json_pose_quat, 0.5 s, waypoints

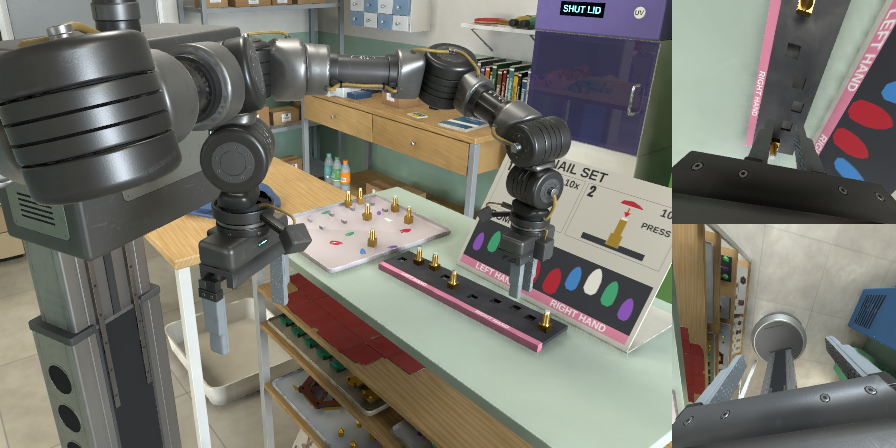R 362 -136 1097, 0 0 -100, 0 -100 0, 110. L 579 402 927, 1 1 -100, 33 94 1, 28. Base. Camera 754 -617 1489, -45 80 -40, 87 49 -1
{"right": {"position": [0.362, -0.136, 1.097], "rotation": [0.001, -1.000, 0.000, 0.001], "gripper": 0.110}, "left": {"position": [0.579, 0.402, 0.927], "rotation": [0.002, 0.168, 0.986, 0.003], "gripper": 0.028}, "base": [0.000, 0.000, 0.000]}

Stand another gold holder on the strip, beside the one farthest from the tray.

{"right": {"position": [0.362, -0.135, 1.097], "rotation": [0.000, -1.000, 0.000, 0.000]}, "left": {"position": [0.380, 0.485, 0.935], "rotation": [0.000, 0.083, 0.997, -0.003], "gripper": 0.034}}
